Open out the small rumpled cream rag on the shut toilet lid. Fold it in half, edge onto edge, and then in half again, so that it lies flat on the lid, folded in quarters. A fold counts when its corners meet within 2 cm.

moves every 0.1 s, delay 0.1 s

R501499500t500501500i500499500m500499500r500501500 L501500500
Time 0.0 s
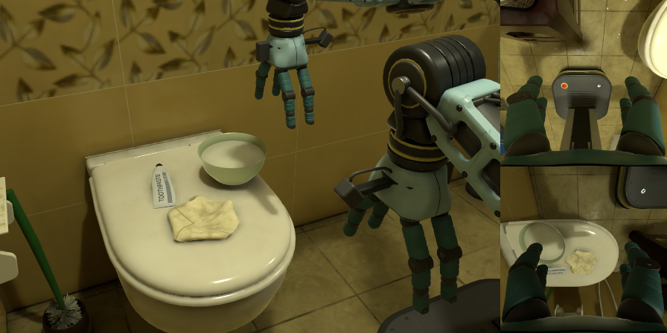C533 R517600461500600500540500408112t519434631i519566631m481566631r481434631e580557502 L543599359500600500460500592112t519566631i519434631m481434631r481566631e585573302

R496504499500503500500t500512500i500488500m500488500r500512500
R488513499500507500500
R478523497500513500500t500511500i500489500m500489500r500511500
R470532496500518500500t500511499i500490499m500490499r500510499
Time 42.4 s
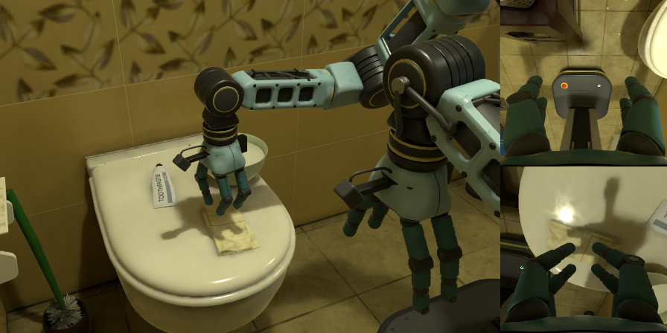C533 R489639442500600499447501585023t518481631i519520631m481520631r481480631e561590467 L543599359500600500460500592112t519566631i519434631m481434631r481566631e584573302

R504498501501513501500
R503498501501508501500
R502499501500505500500
R501499500500502500500
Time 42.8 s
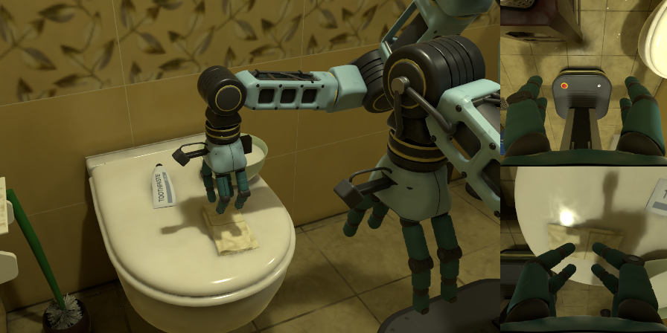C533 R490639442500600500459500591023t518481631i519520631m481520631r481480631e563591466 L543599359500600500460500592112t519566631i519434631m481434631r481566631e584573302

hold
hold
R501506499500504500500t500493500i500506500m500506500r500494500
R502514499500507500500
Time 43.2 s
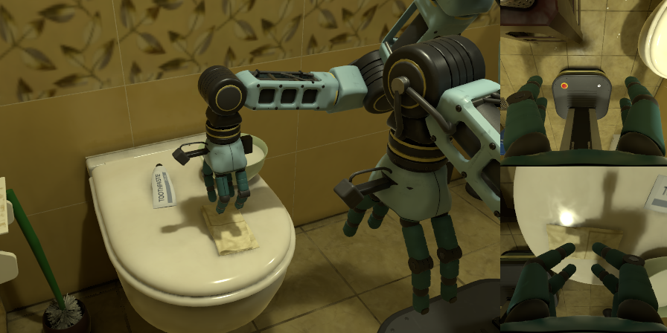C533 R490639442500600500461500592025t518479631i519521631m481521631r481479631e563591466 L543599359500600500460500592112t519566631i519434631m481434631r481566631e584573302

R502523499500509500500
R503527499500509500500
R502527499
R502523499i500501500
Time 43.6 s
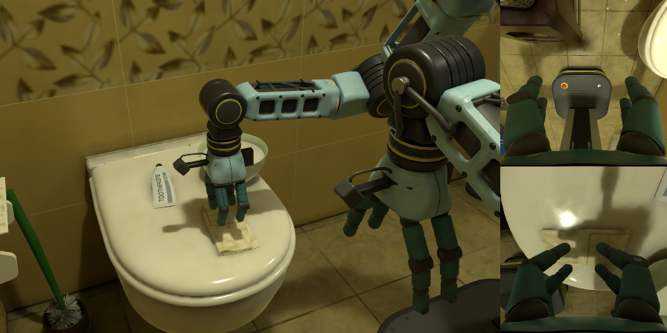C533 R491647442500600500469500595035t518474631i519525631m481525631r481474631e564592464 L543599359500600500460500592112t519566631i519434631m481434631r481566631e584573302

R501516499
R501510500
R501507500
R501505500
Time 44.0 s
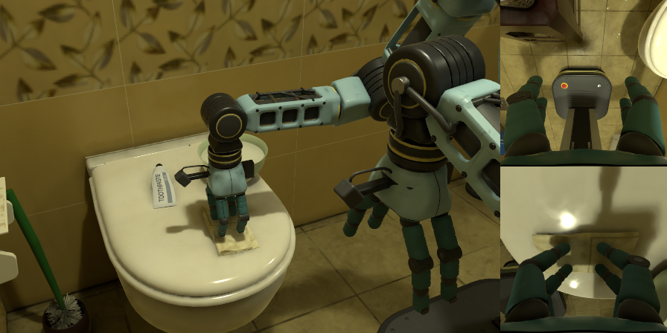C533 R491652442500600500470500595036t518474631i519526631m481526631r481474631e564593463 L543599359500600500460500592112t519566631i519434631m481434631r481566631e584573302

hold
hold
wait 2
Rt500504500i500495500m500495500r500505500
hold
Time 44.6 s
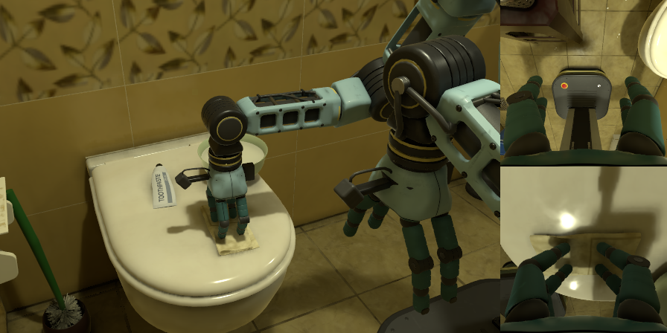C533 R491653442500600500470500595036t518474631i519526631m481526631r481474631e564593462 L543599359500600500460500592112t519566631i519434631m481434631r481566631e584573302

Rt500504500i500495500
R500501500t500504500i500495500m500495500r500505500
Rt500504500i500495500m500495500r500505500
R501500500t500504500i500495500
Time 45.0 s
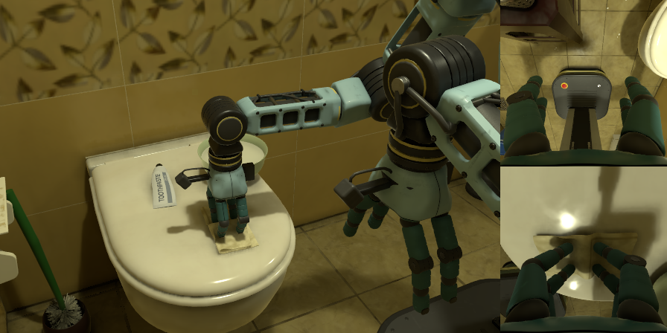C533 R491653442500600500470500595025t518479631i519520631m481520631r481480631e564593462 L543599359500600500460500592112t519566631i519434631m481434631r481566631e584573302

Rt500504500i500495500m500496500r500505500
Rt500504500i500495500m500496500r500504500
Rt500504500i500495500m500496500r500504500
Rt500504500i500495500m500496500r500504500
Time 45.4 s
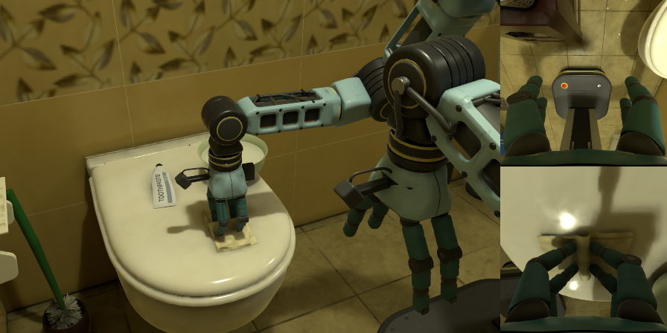C533 R491653442500600500470500595014t518484631i519514631m481515631r481485631e564593462 L543599359500600500460500592112t519566631i519434631m481434631r481566631e584573302

Rt500504500i500495500m500496500r500504500
Rt500504500i500495500m500496500r500504500
R500501499t500504500i500495500m500496500r500504500
Rt500504500i500495500m500496500r500504500
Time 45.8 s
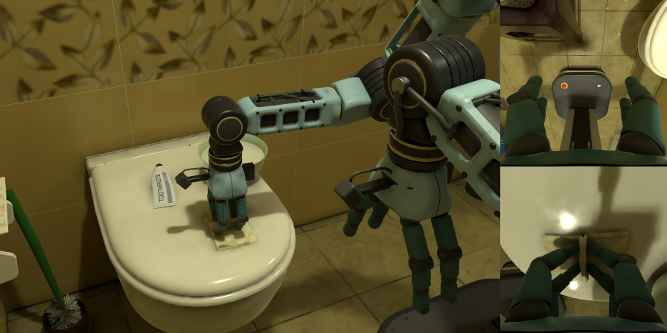C533 R491653442500600500470500595004t518489631i519509631m481511631r481490631e564593462 L543599359500600500460500592112t519566631i519434631m481434631r481566631e584573302

R501500499t500504500i500495500m500496500r500504500
R501500500t500505500i500495500m500501500r500504500
Rt500506500i500499500r500505500
R501501500t500501499i500499499r500506500
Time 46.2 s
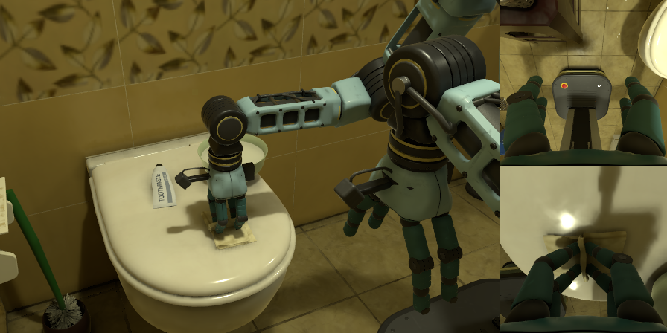C533 R491652442500600500470500595001t518491632i519508632m481510631r481492631e564593462 L543599359500600500460500592112t519566631i519434631m481434631r481566631e584573302

Rt500506497i500491496m500491497r500506497
Rt500510495i500484493m500484494r500512494
R501500500t500514494i500479490m500479491r500516491
hold
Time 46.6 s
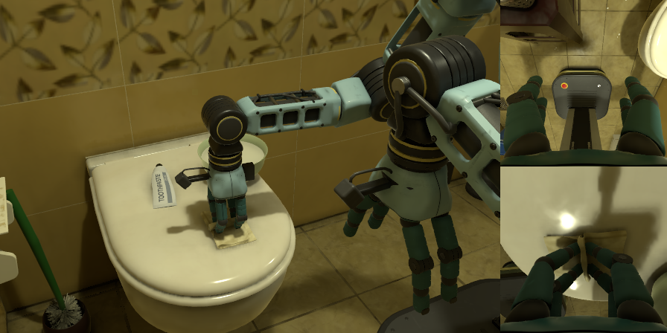C533 R491652442500600500470500595000t518491632i519508632m481510632r481493632e564593462 L543599359500600500460500592112t519566631i519434631m481434631r481566631e584573302

hold
R503486502500498500500
R506474504500494500500
R510464506500489500500
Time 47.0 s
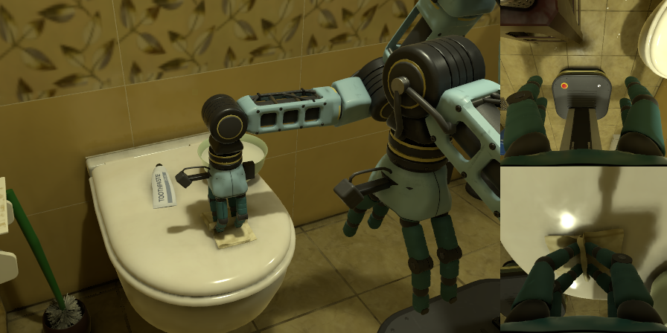C533 R491650442500600500468500595000t518491632i519507632m481510632r481493632e565593464 L543599359500600500460500592112t519566631i519434631m481434631r481566631e584573302

R515463509500484500500
R519472509500480500500
R521482510501477499500
R522490510501475499500
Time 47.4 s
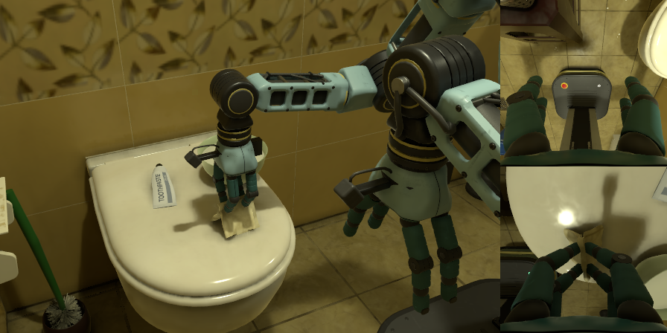C533 R496640445499600500451500587000t519491632i519507632m481510632r481493632e569591470 L543599359500600500460500592112t519566631i519434631m481434631r481566631e584573302

R522493510500474499500
R522494510500474499500
R523495509500475499500
R523495509500475500500
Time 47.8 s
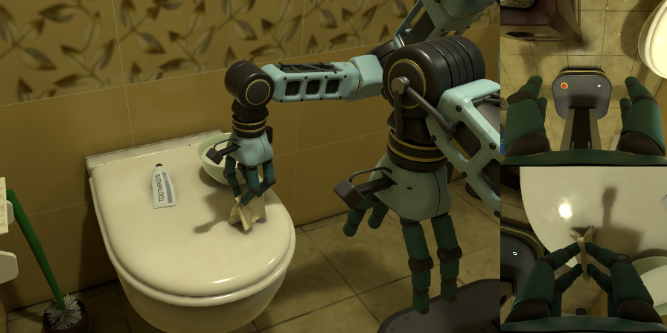C533 R503638448500600500429500570000t519491632i519507632m481510632r481493632e574588477 L543599359500600500460500592112t519566631i519434631m481434631r481566631e584573302

R523495509500475500500
R522495509500474500500
R522495510500474499500
R522496510500474499500
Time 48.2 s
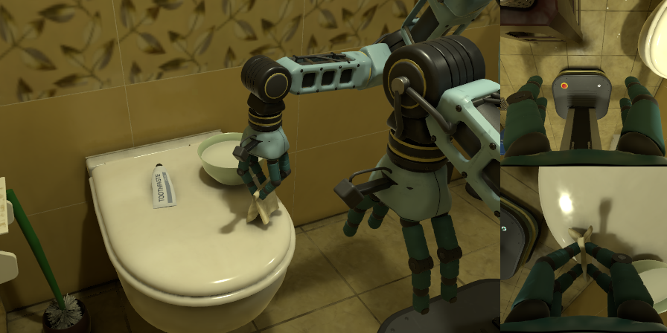C533 R510637451499600500412499548000t519491632i519507632m481510632r481493632e579584483 L543599359500600500460500592112t519566631i519434631m481434631r481566631e585573302

R523496510500475499500
R523495510500475499500
R522495509500475500500
R522495509500475500500
